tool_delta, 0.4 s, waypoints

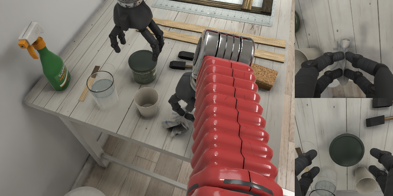R -61 438 471, 0 100 0, 93 0 -37, 97, tips 18 -57 147, 18 56 147, -18 57 147, -18 -57 147. L 66 477 288, -11 97 21, 83 21 -52, 0, tips 18 8 144, 18 -6 143, -18 -8 144, -18 7 143. Camera 561, -6 82 56, 100 8 0

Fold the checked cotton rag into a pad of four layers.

R500500500500500500501t500500500i500500500m500500500r500500500 L508496485501477485500t500474483i500536473m500539471r500463473
